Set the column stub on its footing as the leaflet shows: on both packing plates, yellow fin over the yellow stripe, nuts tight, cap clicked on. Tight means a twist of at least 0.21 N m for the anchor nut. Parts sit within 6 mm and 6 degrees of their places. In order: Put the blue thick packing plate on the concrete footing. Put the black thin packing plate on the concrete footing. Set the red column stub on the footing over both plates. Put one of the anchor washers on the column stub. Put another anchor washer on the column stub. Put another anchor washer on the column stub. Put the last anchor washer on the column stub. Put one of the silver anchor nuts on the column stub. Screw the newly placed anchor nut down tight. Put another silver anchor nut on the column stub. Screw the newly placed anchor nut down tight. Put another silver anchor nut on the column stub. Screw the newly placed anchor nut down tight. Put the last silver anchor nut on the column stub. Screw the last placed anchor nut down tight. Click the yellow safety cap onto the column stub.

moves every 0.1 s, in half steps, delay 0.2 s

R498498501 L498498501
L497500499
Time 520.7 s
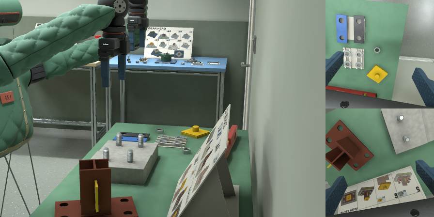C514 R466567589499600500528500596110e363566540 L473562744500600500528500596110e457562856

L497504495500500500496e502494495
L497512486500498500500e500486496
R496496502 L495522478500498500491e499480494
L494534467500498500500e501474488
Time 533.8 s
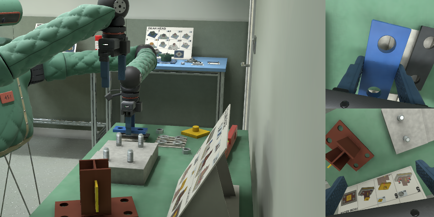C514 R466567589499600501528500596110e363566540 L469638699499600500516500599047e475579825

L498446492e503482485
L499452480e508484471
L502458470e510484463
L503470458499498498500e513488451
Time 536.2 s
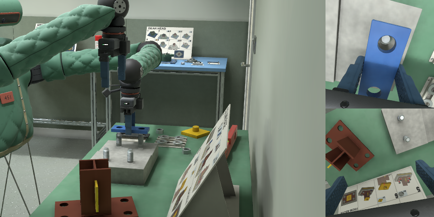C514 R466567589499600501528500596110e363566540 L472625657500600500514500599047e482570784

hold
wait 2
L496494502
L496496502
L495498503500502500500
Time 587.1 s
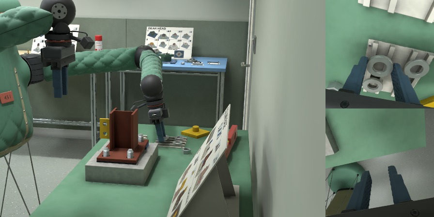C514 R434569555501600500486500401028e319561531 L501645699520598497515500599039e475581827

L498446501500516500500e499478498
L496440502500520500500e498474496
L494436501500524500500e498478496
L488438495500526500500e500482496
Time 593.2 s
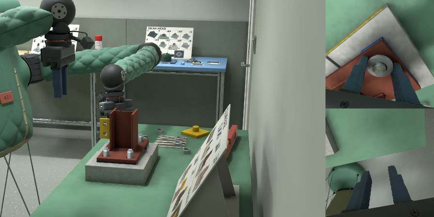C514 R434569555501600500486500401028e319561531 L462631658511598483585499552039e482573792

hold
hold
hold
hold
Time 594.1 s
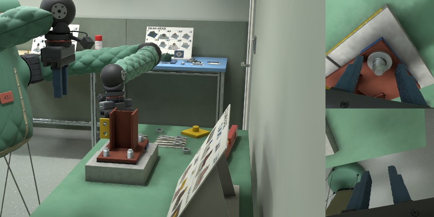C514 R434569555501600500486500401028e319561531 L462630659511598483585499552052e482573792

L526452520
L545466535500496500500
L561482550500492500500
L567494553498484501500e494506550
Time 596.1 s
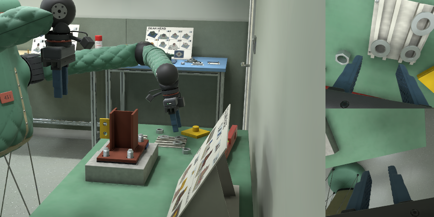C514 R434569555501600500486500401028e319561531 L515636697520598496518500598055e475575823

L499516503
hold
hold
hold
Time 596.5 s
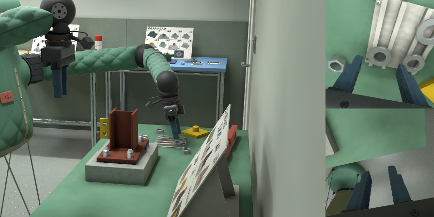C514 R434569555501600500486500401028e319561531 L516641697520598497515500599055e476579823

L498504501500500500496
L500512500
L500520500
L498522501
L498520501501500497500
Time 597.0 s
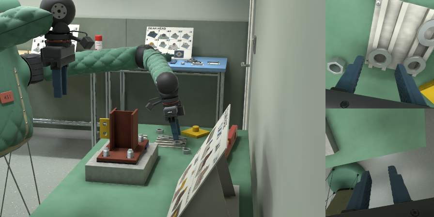C514 R434569555501600500486500401028e319561531 L516643697520598497515500599051e476580822

L500514500
hold
L499500503
L499498503500500500495
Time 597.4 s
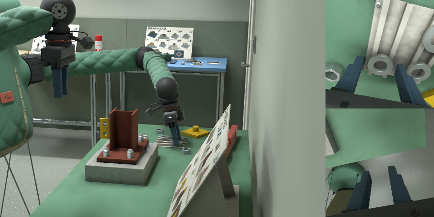C514 R434569555501600500486500401028e319561531 L516648696521598498515499599051e476582822

hold
hold
hold
L499496503500500500460
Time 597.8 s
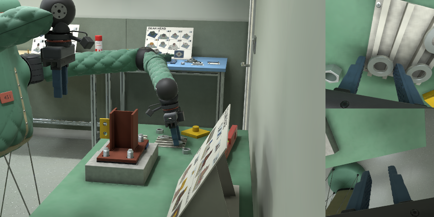C514 R434569555501600500486500401028e319561531 L516648697521598498515499599046e476582822

L499496503500500500460
L499498503498500501490
L498498501498500501490
L499498503500500500490
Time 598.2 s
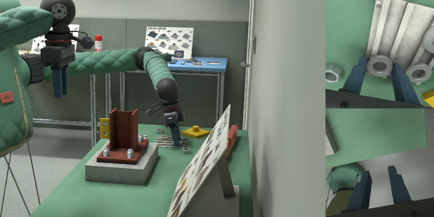C514 R434569555501600500486500401028e319561531 L516648697521598498515499599039e476582822

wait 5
L498496501
L498494501
L499492503
L499490503
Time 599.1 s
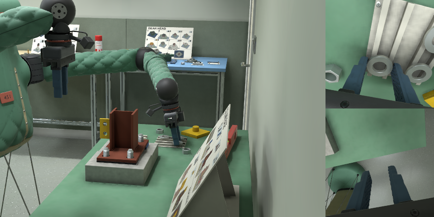C514 R434569555501600500486500401028e319561531 L516648696521598498515499599039e477582822

L499482503
L498474501500504500500
L499464503500510500500
L497456504500518500500
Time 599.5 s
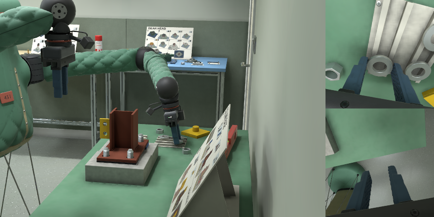C514 R434569555501600500486500401028e319561531 L516646697521598498515499599039e476581822

L497446504500524500500e498480501
L497440504500528500500e497474499
L497436499500530500500
L495438494500530500500
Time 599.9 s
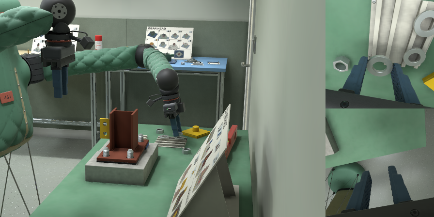C514 R434569555501600500486500401028e319561531 L516638697520598495527499596039e476577823

L486438487500532500500
L476446479498532501500
L468460469498530501500
L460472462500530500500
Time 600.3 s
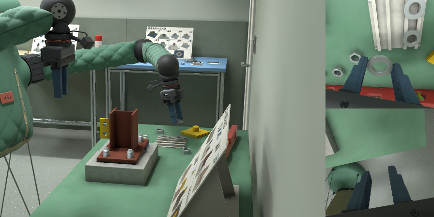C514 R434569555501600500486500401028e319561531 L514624695519598491548499587039e475572824

L457486459500530500500
L455492456500532500500
L455496456500532500500e512500458
L456496457498532501500
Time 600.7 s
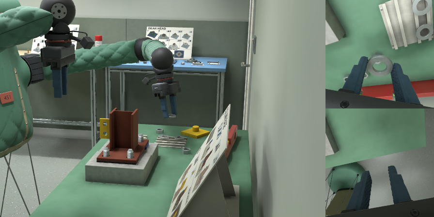C514 R434569555501600500486500401028e319561531 L507619687516598487567499574039e476570819

L456496457498530501500
L455496456498530501500
L455498451500530500500
L455500451500528500500
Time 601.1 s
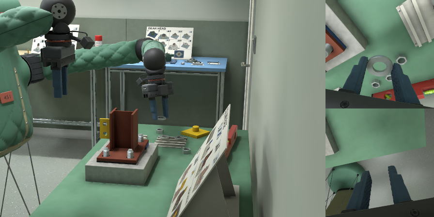C514 R434569555501600500486500401028e319561531 L498618677512598483583500556039e478570813

L456498453500522500500
L459496460498512501500
L463496463498506501500
L469498466e506500454
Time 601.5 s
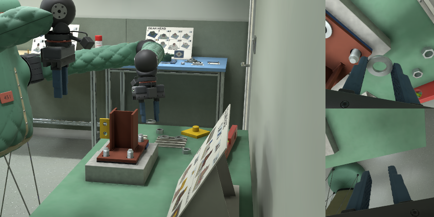C514 R434569555501600500486500401028e319561531 L488619666508598482592500539039e480571803

L478500471e504494455
L486500476e504502464
L490500485499500498500
L495500494
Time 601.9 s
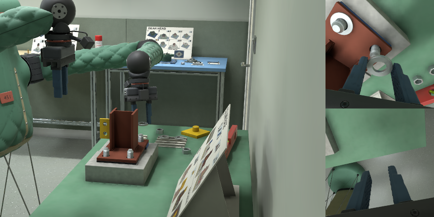C514 R434569555501600500486500401028e319561531 L482619658507598481593500537039e481569796

hold
L499496503
hold
hold
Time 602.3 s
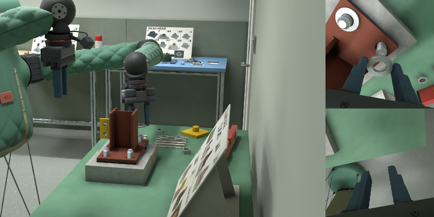C514 R434569555501600500486500401028e319561531 L481619656508598481593500537039e481569793

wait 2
L499498503
L499500503
L499502503
L499504503
L499506503
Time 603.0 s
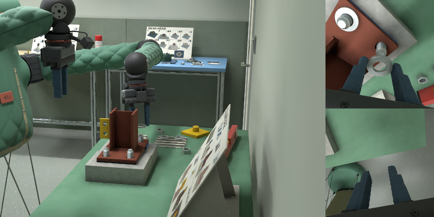C514 R434569555501600500486500401028e319561531 L481620656508598481593500537039e481570793

L499508503501500502500
L499510503
L501508502
L499506503
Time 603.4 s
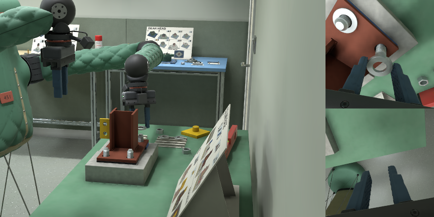C514 R434569555501600500486500401028e319561531 L481622656507598481593500537039e481571793

L499506503
L497508504
L497508504
L499508503
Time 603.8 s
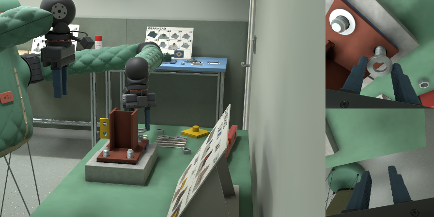C514 R434569555501600500486500401028e319561531 L482624656507598481593500537039e482572793

L498508501
L498508501
L499508503
L499508503
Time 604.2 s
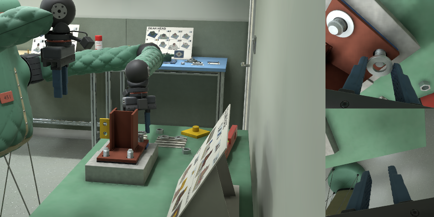C514 R434569555501600500486500401028e319561531 L481627656507598481593500537039e482574793

L499508503
L499508503
L497508504
L497508504
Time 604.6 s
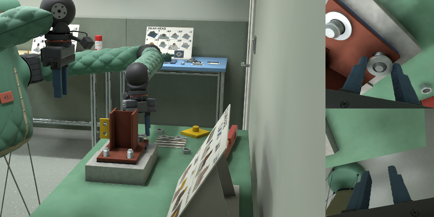C514 R434569555501600500486500401028e319561531 L482629656507598481593500537039e482575793

L499504503
L498502501
hold
hold
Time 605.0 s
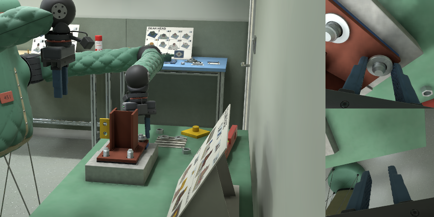C514 R434569555501600500486500401028e319561531 L482631656507598481593500537039e482576793

hold
L499498503500500500514
hold
hold
hold
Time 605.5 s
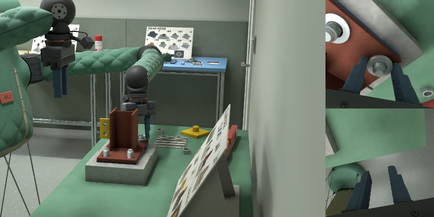C514 R434569555501600500486500401028e319561531 L481631656507598481593500537039e482576793

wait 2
L497494504
L497490504
L499482503
L499474503
L499466503
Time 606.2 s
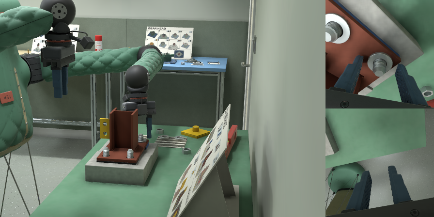C514 R434569555501600500486500401028e319561531 L481631656507598481593500537053e482576793

L501460506
L505462520
L508468538500498500500
L514478554500494500500e494492541
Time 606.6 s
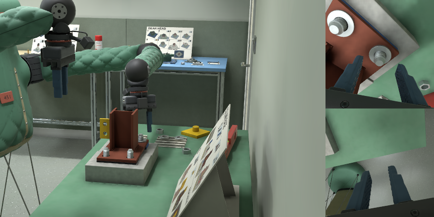C514 R434569555501600500486500401028e319561531 L482624656507598481593500537053e482573793

L519488560499490498500
L522496561499484498500
L521502563500476500500
L520502562501470502500
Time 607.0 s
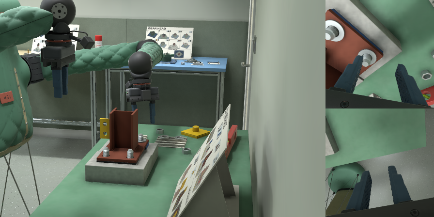C514 R434569556501600500486500401028e319561531 L485620666509598481592500540053e480570803

L521502563500468500500
L521502563500468500500
L523502562500470500500e489500539
L522502561500470500500
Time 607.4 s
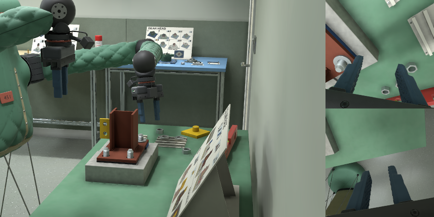C514 R434569555501600500486500401028e319561531 L490621679512598483581500558053e477571815

L522500561500468500500
L522500561500468500500
L522502561500468500500
L521506563500468500500
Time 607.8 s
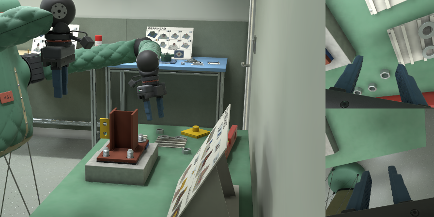C514 R434569555501600500486500401028e319561531 L495622692516598486566500576053e474571826

L518510562500468500500
L516520557502470499500e489510530
L515530551502470499500e491510522
L513540538500468500500
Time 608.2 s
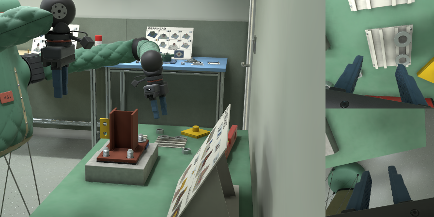C514 R434569555501600500486500401028e319561531 L499623704518598490546500589053e470572836

L509546527500468500500
L504546516500474500500
L501538511500482500500
L500530509499488498500
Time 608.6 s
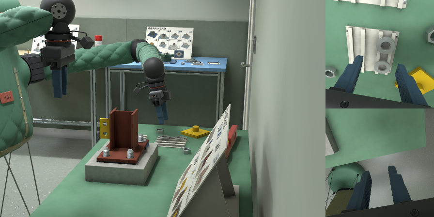C514 R434569555501600500486500401028e319561531 L502632713520598495524500597053e468575840

L499522507
L498516505
L499508503
L499502503
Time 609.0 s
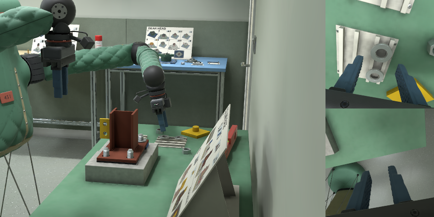C514 R434569555501600500486500401028e319561531 L503640714521598497514500599053e468578841

hold
hold
hold
L498504501500500500497
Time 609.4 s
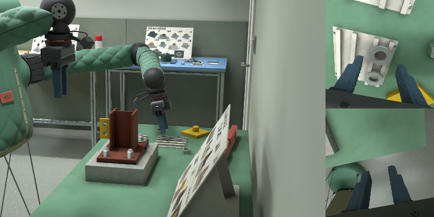C514 R434569555501600500486500401028e319561531 L503641714521598497514500599053e468579841

L498514501
L499524503501500502500
L499526503
L497524504
L496518502e505510493
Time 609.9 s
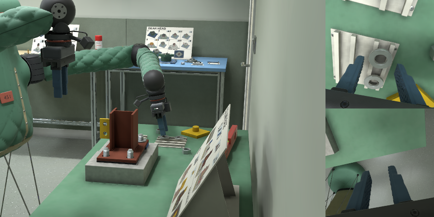C514 R434569555501600500486500401028e319561531 L503644714521598497514500599050e469581841

L498510501e505504488
Le505500488
hold
L499494503500500500496
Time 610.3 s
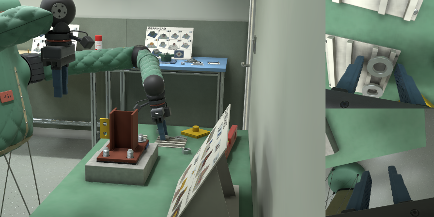C514 R434569555501600500486500401028e319562531 L503649714520598498514499599050e469582840

hold
hold
L498496501498500501460
L498496501498500501460
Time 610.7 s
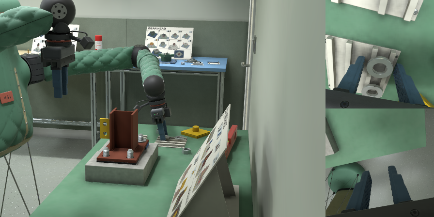C514 R434569555501600500486500401028e319561531 L503649714520598498514499599046e469582840

L499498503500500500490
L499498503500500500490
L499498503499500498490
hold
hold
